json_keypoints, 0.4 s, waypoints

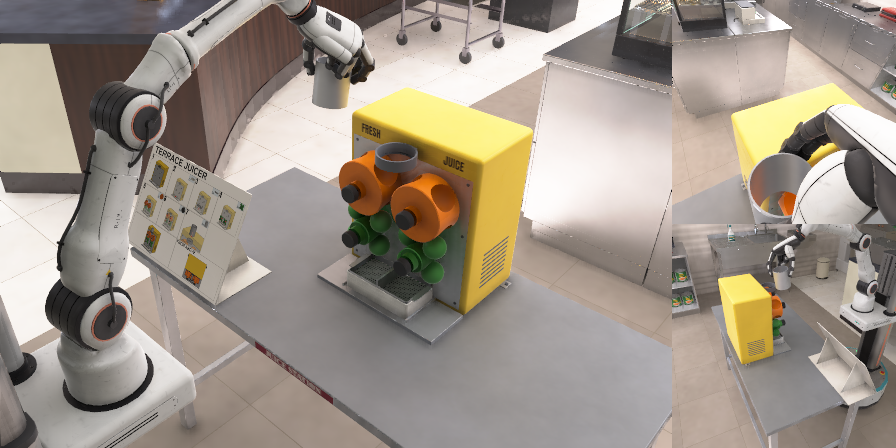R 769 67 557, 24 38 -89, 67 -73 -13, 76, tips 21 17 177, 33 112 178, 9 115 178, -15 61 79, -31 59 72. Base. Camera -298 -970 1135, 60 58 -56, 69 -72 -1
{"arm": {"points": [740.1, 21.3, 664.2, 737.4, 101.7, 563.2, 801.3, 31.7, 551.0], "thumb": [21.1, 16.8, 176.6], "index": [33.5, 112.0, 177.9], "middle": [9.3, 115.2, 177.8], "ring": [-14.6, 61.1, 79.4], "little": [-31.3, 59.1, 71.9]}, "base": [0.0, 0.0, 0.000]}

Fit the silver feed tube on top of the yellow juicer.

{"arm": {"points": [709.6, -77.2, 665.8, 757.1, -19.4, 563.6, 778.7, -97.3, 561.7], "thumb": [22.4, 36.5, 174.7], "index": [32.4, 101.6, 177.0], "middle": [9.1, 105.5, 176.0], "ring": [-14.9, 61.5, 79.2], "little": [-30.7, 59.0, 71.8]}}
